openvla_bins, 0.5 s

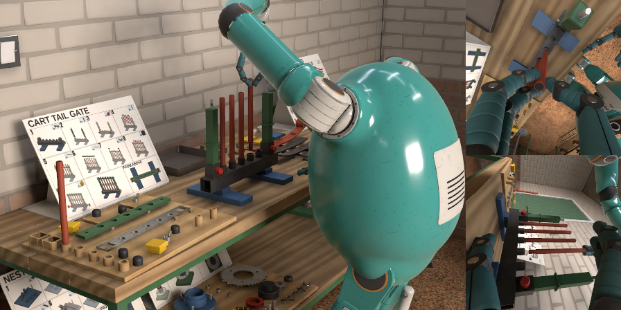R 234 -15 2076, -75 -3 -66, 28 -92 -28, 126, tips 0 -75 146, 12 74 147, -12 74 147. L 57 -222 2027, -5 96 28, 99 8 -7, 1, tips 0 10 144, 12 -12 146, -12 -6 145. Base. Camera 1523, -1 -96 -28

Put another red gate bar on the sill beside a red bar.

128 128 128 128 128 128 255 128 128 128 128 128 128 128 128 128 128 135 130 128 128 128 0 128 128 128 128 128 128 128 128 128 128 128 128
